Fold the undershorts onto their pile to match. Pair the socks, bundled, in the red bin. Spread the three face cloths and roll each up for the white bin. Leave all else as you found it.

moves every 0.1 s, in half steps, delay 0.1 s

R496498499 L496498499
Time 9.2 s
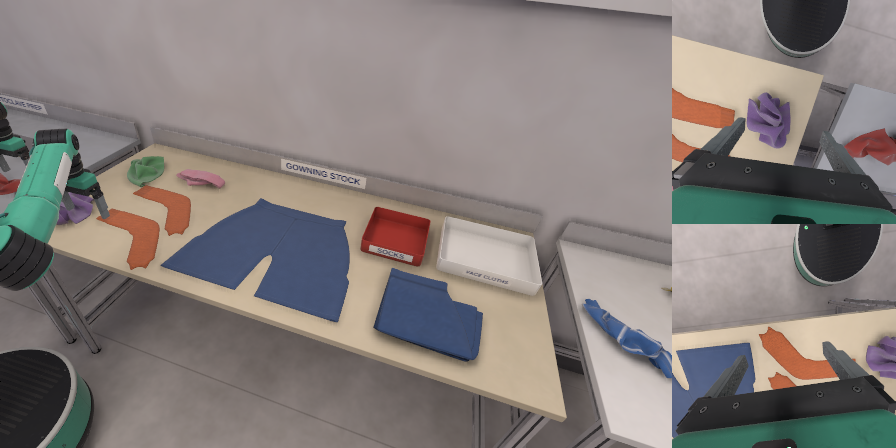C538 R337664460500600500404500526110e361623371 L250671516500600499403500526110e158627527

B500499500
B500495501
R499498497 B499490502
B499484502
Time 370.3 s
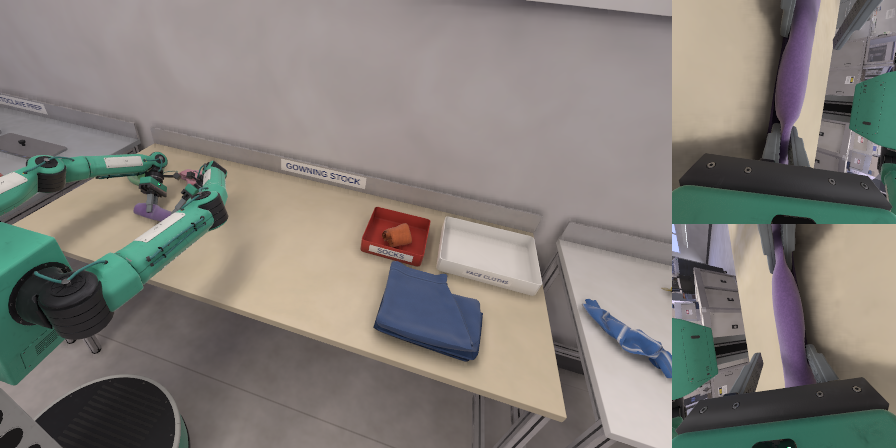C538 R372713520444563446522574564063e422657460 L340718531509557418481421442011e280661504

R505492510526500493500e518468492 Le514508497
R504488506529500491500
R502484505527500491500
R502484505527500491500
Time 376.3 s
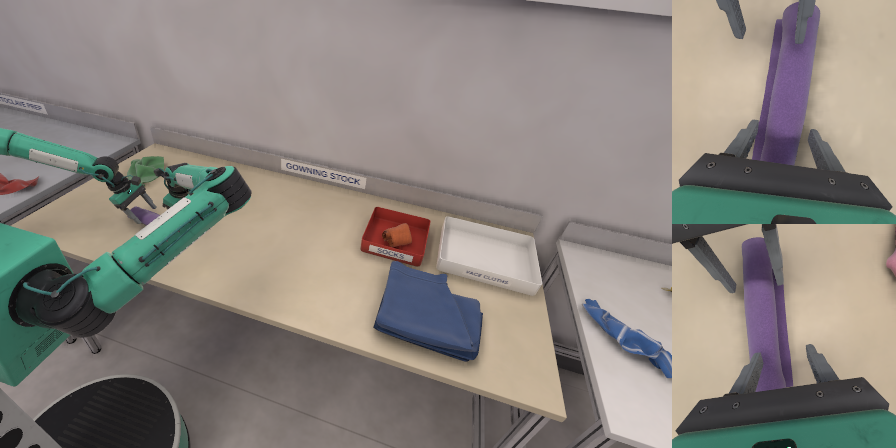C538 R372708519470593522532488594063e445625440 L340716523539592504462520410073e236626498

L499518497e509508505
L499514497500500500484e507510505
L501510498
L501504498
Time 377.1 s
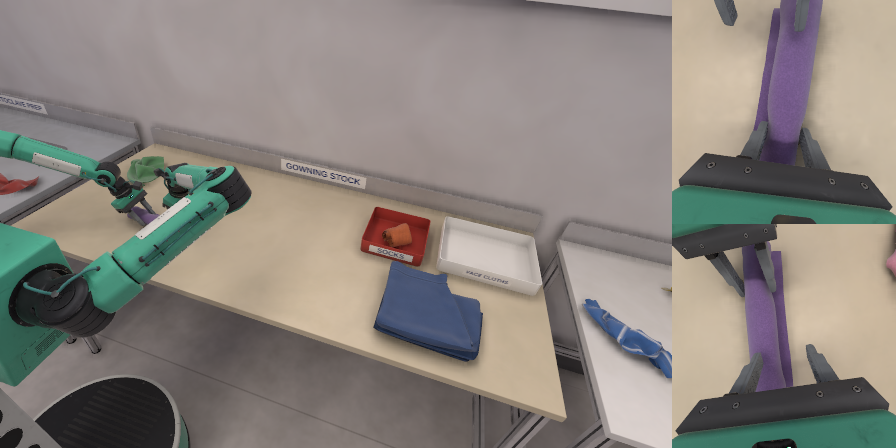C538 R371708519470593522532488594063e445624440 L340721523539592503462520410047e237628499

hold
L501496498501500498492
hold
L499496497
L499496497502500501491
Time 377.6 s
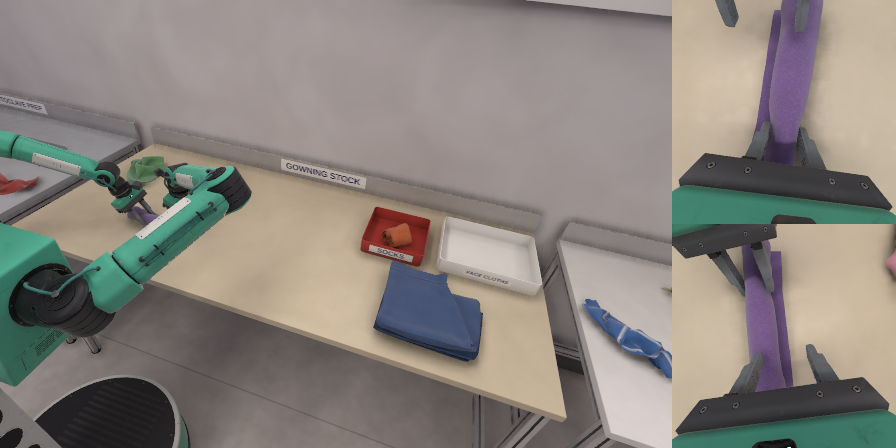C538 R371708519470593522532488594063e445624440 L340720523540591504462520410039e237628499

hold
hold
hold
L501498498500500500492
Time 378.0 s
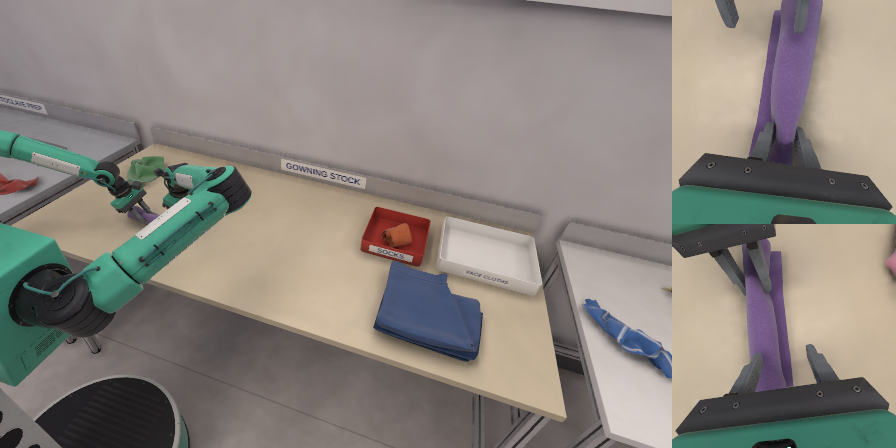C538 R372708519470593522532488594063e445624440 L340720523540592504462521410030e237628499

hold
hold
L499498497500500500490
hold
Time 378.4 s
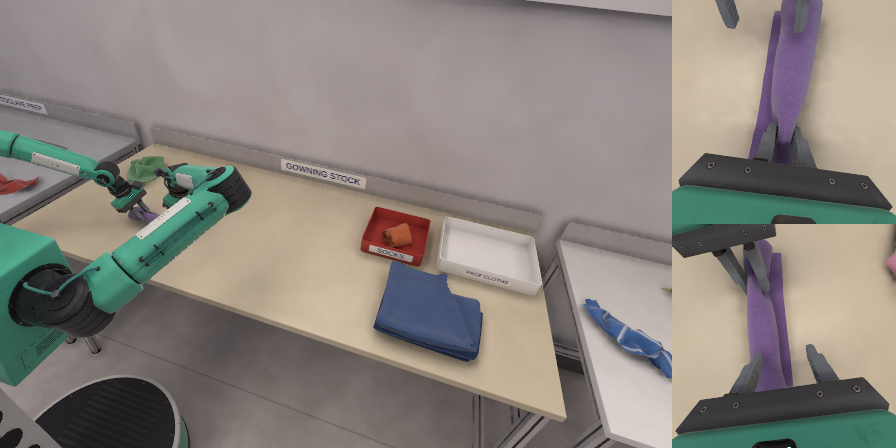C538 R372708519470593522532488594063e445625440 L340720523540592504462521410023e237628499

hold
L501498498500500500493
hold
hold
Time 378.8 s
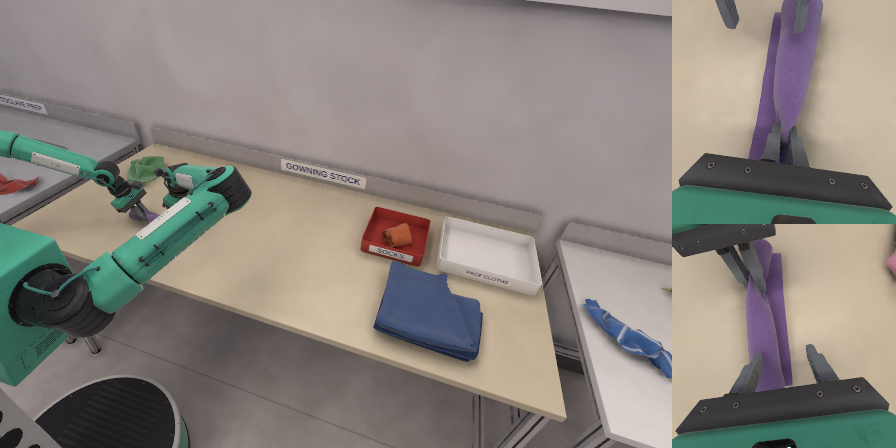C538 R372708519470593522532488594063e445625440 L340720523540592504462521410010e237628499

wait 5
L501500498
hold
hold
hold
L500496500490498505500
L500492500479496509500
L500492500475496510500
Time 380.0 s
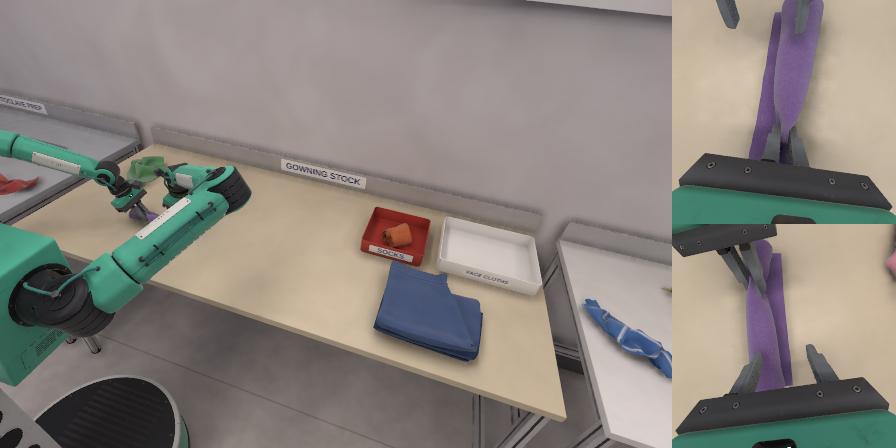C538 R371708519470593522532487594063e445625440 L340719523539592502463518409010e237628499

L502492501473496509500
L500492500473496509500
L500492500475496510500
L501494498475494510500
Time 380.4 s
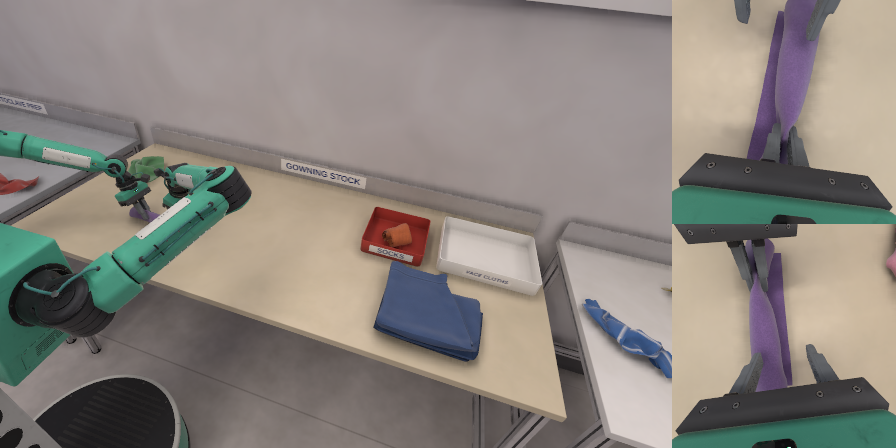C538 R372708519470593522532488594063e445624440 L340718524532593485465497406010e241632501

L503494499475496510500
L502496501473498509500
L499498502473498509500
L499498502473500509500
